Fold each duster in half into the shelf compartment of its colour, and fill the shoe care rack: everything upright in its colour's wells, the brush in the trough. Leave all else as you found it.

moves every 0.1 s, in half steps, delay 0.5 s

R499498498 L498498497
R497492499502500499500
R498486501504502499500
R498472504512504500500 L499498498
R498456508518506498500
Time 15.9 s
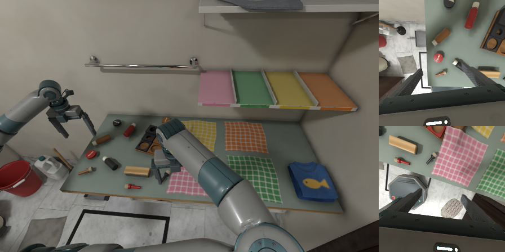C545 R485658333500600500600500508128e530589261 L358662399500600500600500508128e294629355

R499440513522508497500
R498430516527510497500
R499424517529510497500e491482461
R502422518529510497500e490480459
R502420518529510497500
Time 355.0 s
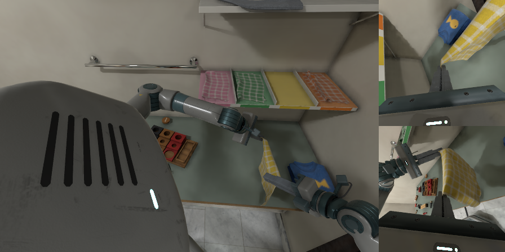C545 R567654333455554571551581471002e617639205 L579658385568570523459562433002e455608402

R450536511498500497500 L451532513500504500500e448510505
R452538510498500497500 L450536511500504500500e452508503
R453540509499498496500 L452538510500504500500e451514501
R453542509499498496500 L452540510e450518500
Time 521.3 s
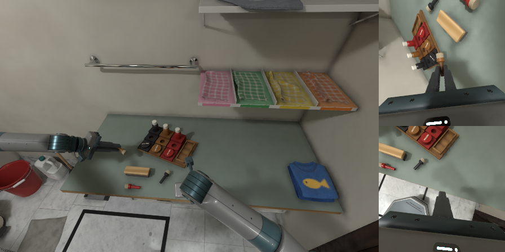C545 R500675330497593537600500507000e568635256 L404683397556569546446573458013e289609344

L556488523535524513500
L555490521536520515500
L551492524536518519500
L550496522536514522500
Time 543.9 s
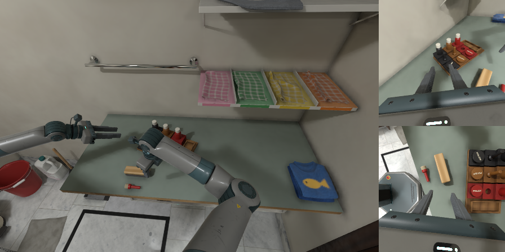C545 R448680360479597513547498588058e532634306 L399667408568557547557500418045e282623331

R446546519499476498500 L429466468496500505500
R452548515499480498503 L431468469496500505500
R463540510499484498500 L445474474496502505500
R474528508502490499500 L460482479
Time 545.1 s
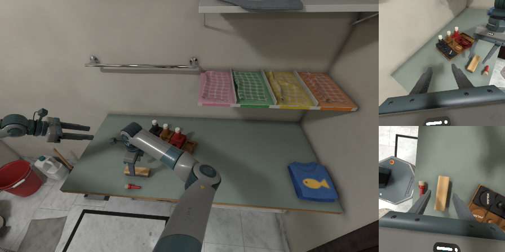C545 R426693371480598503512500599070e508635318 L374656397563565543557500418063e267596316

hold
hold
L502496496
L504498495
hold
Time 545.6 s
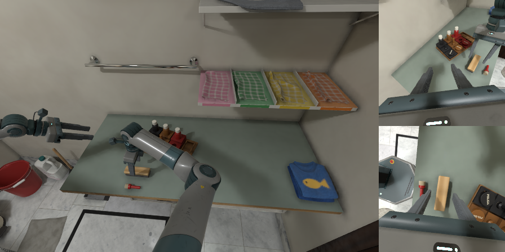C545 R426693371480598502511500599070e508635318 L374656397563565543557500418060e267596316

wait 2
R502504499500500500503
R500512500
R500524500500502500497
R500532500501502502493
R500540500
R502542499
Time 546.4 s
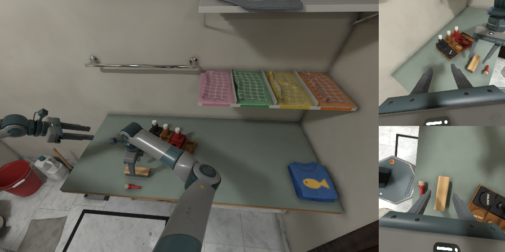C545 R426693371480598502511500599070e508635318 L375656397563565543557500418060e267596316

R501536497
R499524498
R501514497
hold
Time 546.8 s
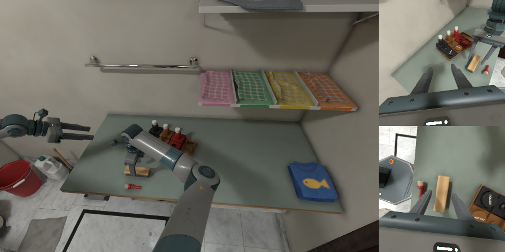C545 R426697371479598502511500599066e507637317 L375656397563565543557500418060e267596316

hold
hold
hold
R501498497500500500460
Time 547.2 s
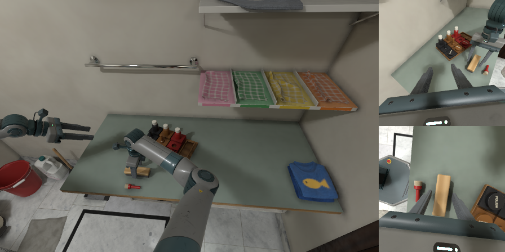C545 R426703371479598503512500599066e506640316 L375656397563565543557500418060e267596316

R501498497500500500460
R501498497500500500460
R502498499500500500490
R502498499500500500490
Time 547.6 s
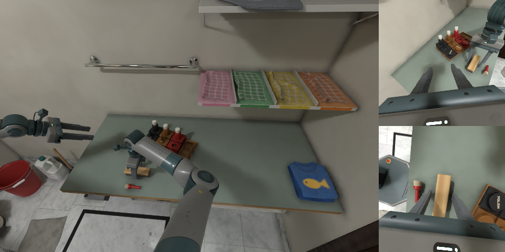C545 R426704371479598503512500599066e507640316 L375656397563565543557500418060e267596316

R502498499500500500490
hold
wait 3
R501486497
R502474499
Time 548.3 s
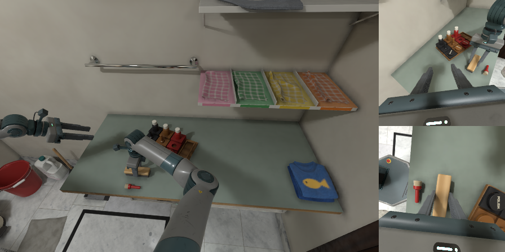C545 R426704371479598502512500599041e506640316 L375656397563565543557500418060e267596316

R506456498500502500500
R512448497500504500500
R522448497500516500500
R532456498500528500500
R542470499500536500500
R545480499500540500500e537496487
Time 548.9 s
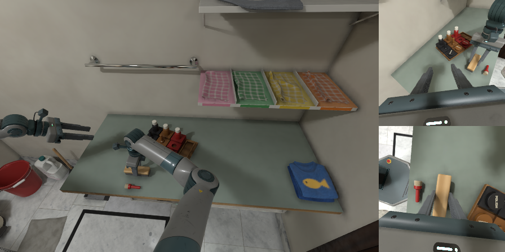C545 R426701371479598503512500599041e507639317 L375656397563565543557500418060e267596316

R548486500500540500500
R548490500500540500500
R548490500500540500500
R549490499500540500500
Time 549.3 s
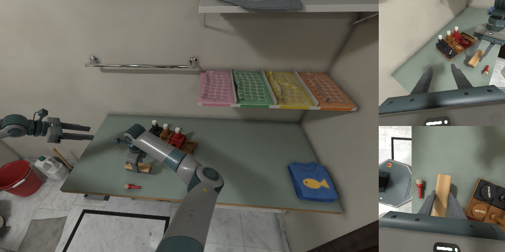C545 R431693371480598506525500597041e512636316 L375656397563565543557500418060e267596316

R549488499500542500500
R550488500500542500500
R549488499500540500500
R550488500500540500500
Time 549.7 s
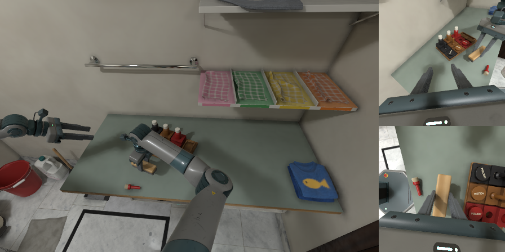C545 R439692372482598510548500588041e518637313 L375656397563565543557500418060e267596316

R550488500500540500500
R550490500500540500500
R552490499500540500500
R552490499500540500500
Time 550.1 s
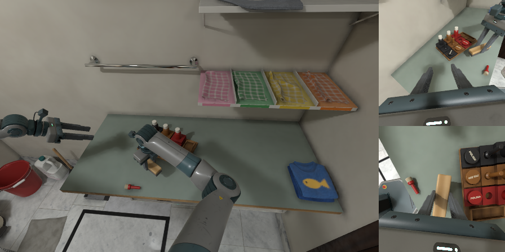C545 R447690372485598514568500573041e523638310 L375656397563565543557500418060e267596316

R552490499500542500500
R552490499500542500500
R550490500500542500500
R552490502500540500500
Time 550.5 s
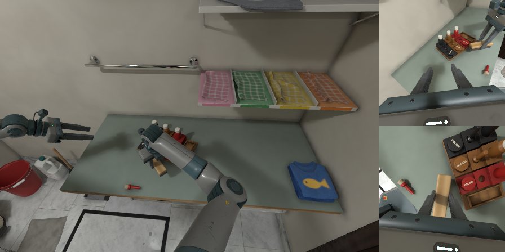C545 R456689373488598518583500555041e528638307 L375656397563565543557500418060e267596316

R550492508500540500500
R553494515500540500500
R556496523502540499500
R559496531502540499500
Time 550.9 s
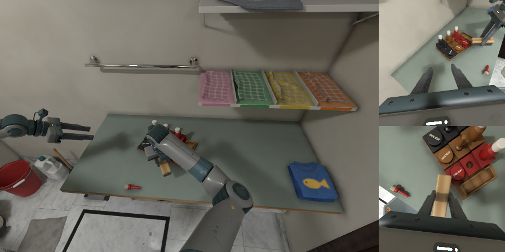C545 R465687373493598520595500533041e531639304 L375656397563565543557500418060e267596316

R559496538502540499500
R556498542500542500500
R552500550500542500500
R547502557502540499500e478484524
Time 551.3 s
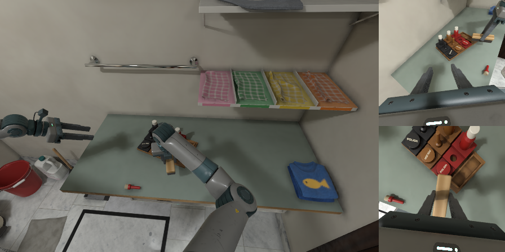C545 R474686376498598521600500509041e533639302 L375656397563565543557500418060e267596316

R537506571502538499500e464480536
R529512581502536499500e450480545
R519524576502530499500e445486543
R513534563502524499500
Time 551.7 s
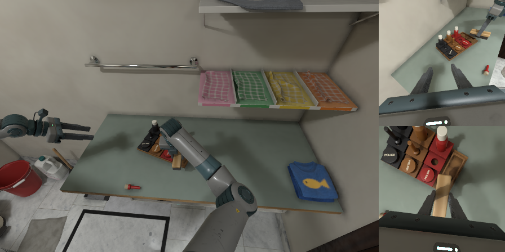C545 R483686383503598520599500485041e532639303 L375656397563565543557500418060e267596316

R509534542503514498500
R507528524 L502496496
R504516509502502499500
hold
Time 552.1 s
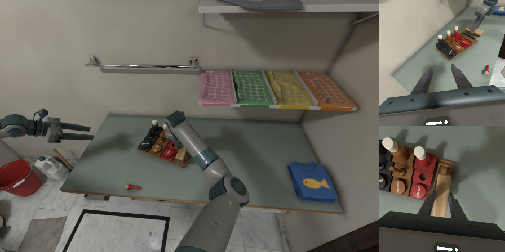C545 R489689396507598519593500464041e525635310 L375656397563565543557500418060e267596316

hold
hold
R501498497
hold
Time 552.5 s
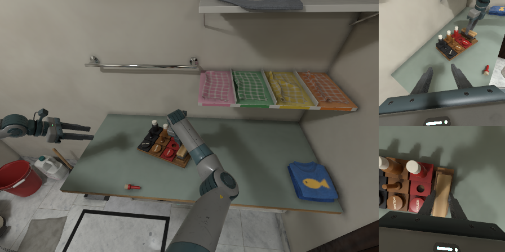C545 R490694402510598519591499458041e520636312 L375656397563565543557500418060e267596316

R502498499
R501500502
R502502503
R501504502
R502506499
R501506497501500502500
R501506497
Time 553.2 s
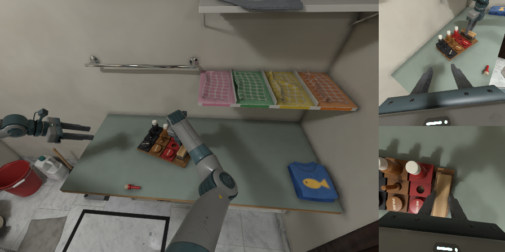C545 R490695403510598519591499458041e520636313 L375656397563565543557500418060e267596316

R502506499
R502506499
R501506497
R501508497
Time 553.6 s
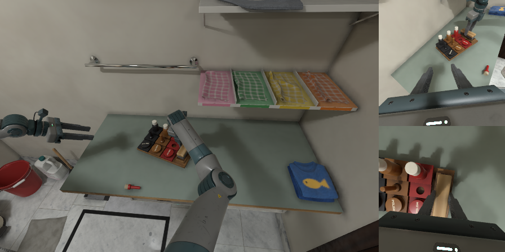C545 R490696403510598519591499458041e519636313 L375656397563565543557500418060e267596316

R501508497
R501508497
R501506497
R502506499
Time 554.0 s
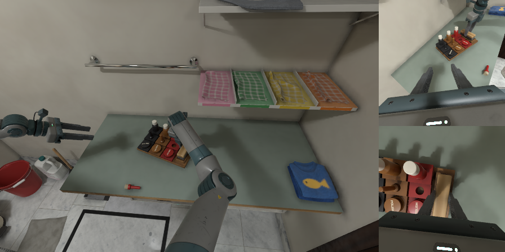C545 R490698403509598519591500458041e519637313 L375656397563565543557500418060e267596316

R502506499
hold
R501502497
hold
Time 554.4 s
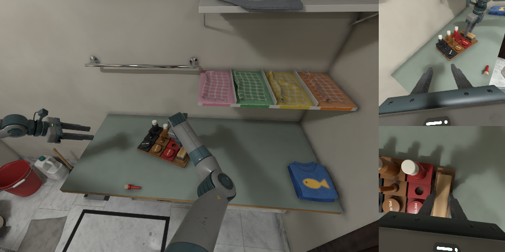C545 R490699403509598519591500458041e519637312 L375656397563565543557500418060e267596316

hold
R501500497500500500514
R501500497500500500508
hold
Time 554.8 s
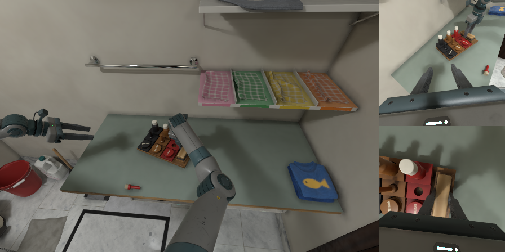C545 R490701403509598519591500458041e518638312 L375656397563565543557500418060e267596316

hold
hold
R501496497
hold
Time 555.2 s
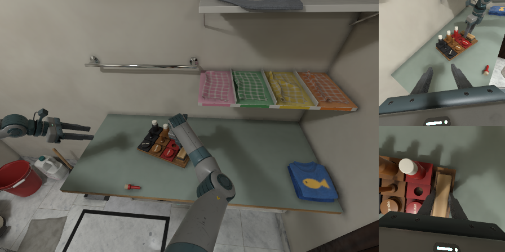C545 R490701403509598519591500458049e518638312 L375656397563565543557500418060e267596316

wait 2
R501488497
R499476496
R496458493
R491448489500498500500
R483448485503488501500
R476458478504474502500
R470472472505464504500
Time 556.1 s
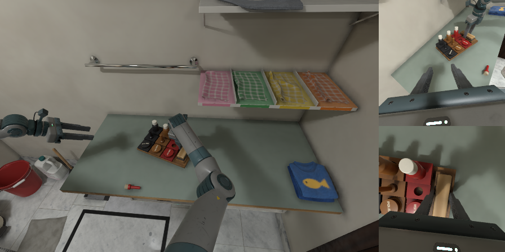C545 R490700403509598519591500458049e519637312 L375656397563565543557500418060e267596316

R465482468506460506500
R462490468508460504500
R458494465508460504503e525510479
R457498464505460504500e523508480
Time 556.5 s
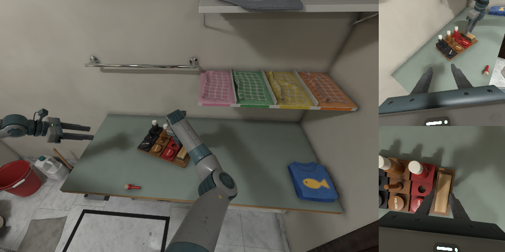C545 R488692402508598520592500461049e521636312 L375656397563565543557500418060e267596316

R457498464505460504496
R460498464505460504500
R461498463506460506500
R460498464506458506500
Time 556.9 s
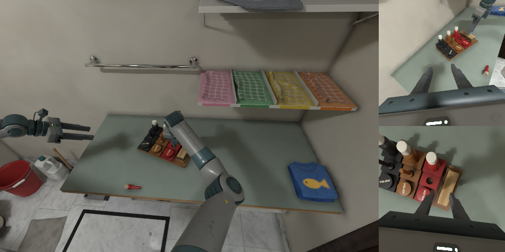C545 R482689397501597525599504484049e526638308 L375656397563565543557500418060e267596316

R461498463508458504500
R460498464508460504500
R461500463507460503503
R461498463505460504500
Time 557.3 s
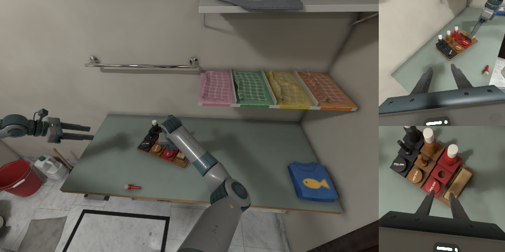C545 R474689391493596528600506507047e530639304 L375656397563565543557500418060e267596316

R461498463505460504495
R461496463506460506500
R461496463506460506500
R460496461508458504500
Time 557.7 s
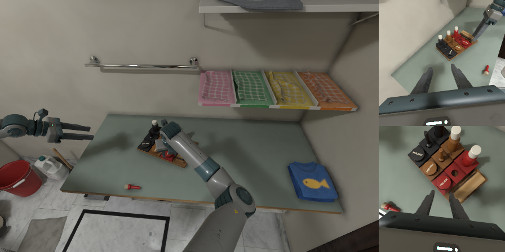C545 R467689385483594529595507532047e533641301 L375656397563565543557500418060e267596316

R459498463508458504500
R458498461508460504500
R460498461505460504503
R460498461505460504500
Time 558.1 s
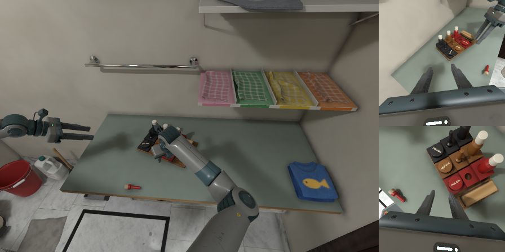C545 R461689379474593527584507554045e535642299 L375656397563565543557500418060e267596316

R460498461505460504497
R461496459506460506500
R461496459508460504500
R462496460508458504500
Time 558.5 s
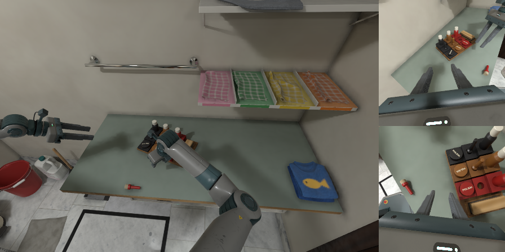C545 R453689373466591524568506573045e536643297 L375656397563565543557500418060e267596316

R462498460508458504500
R462498460505460504500
R461500459505460504503
R458508458505462504500
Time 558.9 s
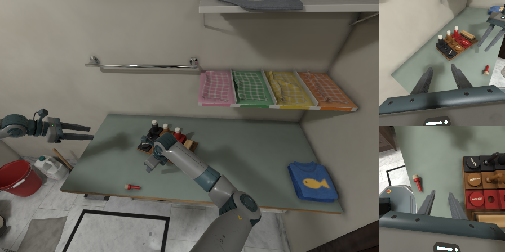C545 R447689367459589518549505587044e535644297 L375656397563565543557500418060e267596316

R453520457505466504495
R450534461504478502500
R449542466
R458542473
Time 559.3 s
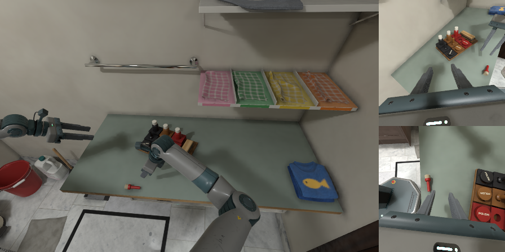C545 R440689360453588511526502596044e534644298 L375656397563565543557500418060e267596316

R471534481e483518497
R484518487
hold
hold
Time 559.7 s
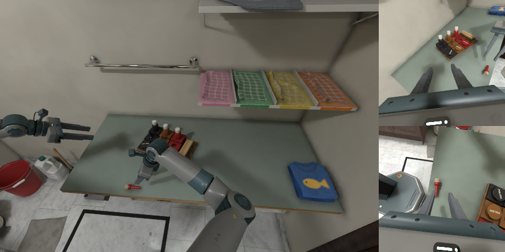C545 R432693354451587504508500600042e530648298 L375656397563565543557500418060e267596316

hold
R502500499
R503504498
R503508498
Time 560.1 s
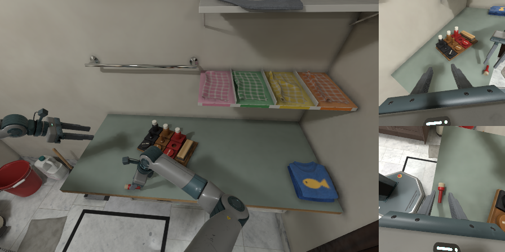C545 R427698351451587504508500600042e528650298 L375656397563565543557500418060e267596316

R505510497500498500500
R503512498
R503512498501498502500
R503512498
R502512496
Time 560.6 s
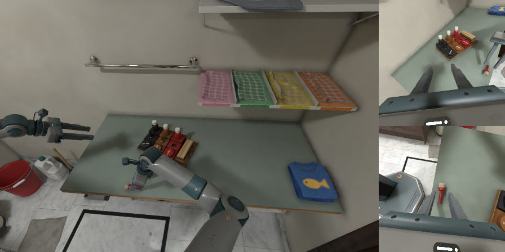C545 R427699350451587504508500600042e528650297 L375656397563565543557500418060e267596316

R502512496500498500500
R502512496
R501512497
R501512497
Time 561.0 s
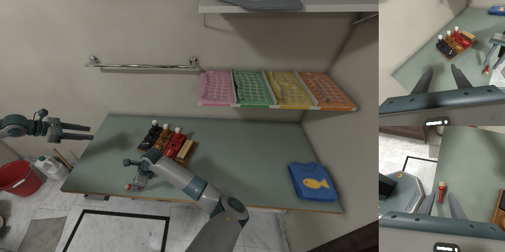C545 R427701350450587504507500600042e528651296 L375656397563565543557500418060e267596316

R501512497
R501512497
R501512497
hold
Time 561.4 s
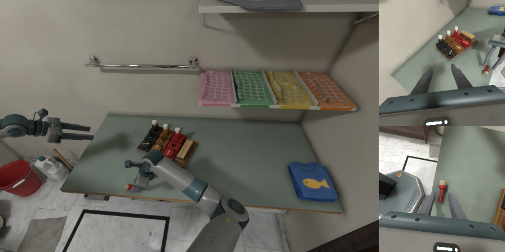C545 R427704350450587503506500600042e528652296 L375656397563565543557500418060e267596316

hold
hold
hold
R501498497500500500460
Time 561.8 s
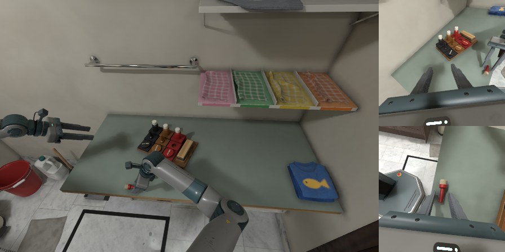C545 R427706350450587503506500600042e528653295 L375656397563565543557500418060e267596316

R501498497500500500460
R501498497500500500469
hold
hold
hold
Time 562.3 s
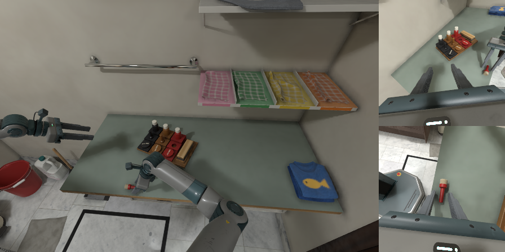C545 R427707350450587503506500600042e528653295 L375656397563565543557500418060e267596316

R503488498
R504474499
R507456503
R509444506502498496500
R515446512509492489500
R524456518516484480500
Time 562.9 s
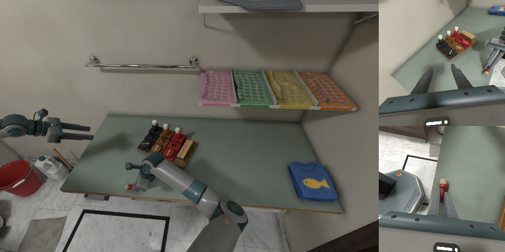C545 R427707350450587503506500600013e528653295 L375656397563565543557500418060e267596316

R530468521518480473500
R535474525520480472500
R536478526522480471500
R538478525522480471500
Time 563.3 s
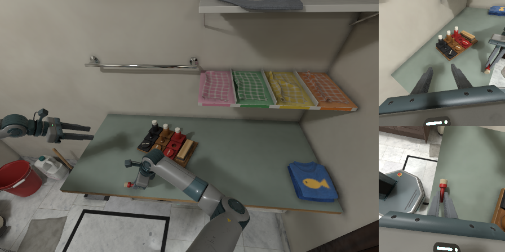C545 R428700351451587504505499600013e529649298 L375656397563565543557500418060e267596316

R537480524521480470500
R536480526521480470500
R535482527521480470500
R536480529522480471500
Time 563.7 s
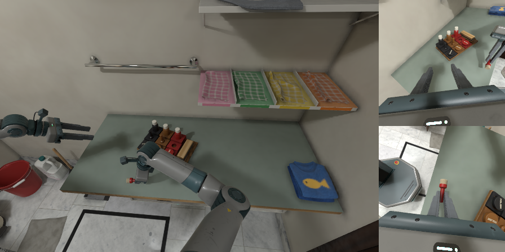C545 R433694355464593509493488599013e529641304 L375656397563565543557500418060e267596316

R536480529522480471500
R538478528522480471500
R537478531522480471500
R536480533523480470500
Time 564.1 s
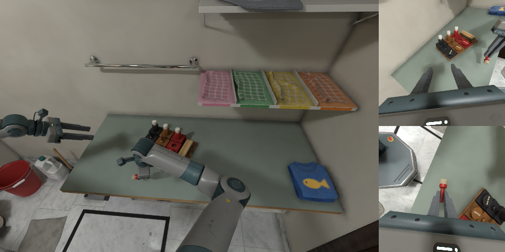C545 R440691360479596517478478595013e528633309 L375656397563565543557500418060e267596316

R537482538522478469500
R539484541521478470500
R539486541522480471500
R540486543522480471500
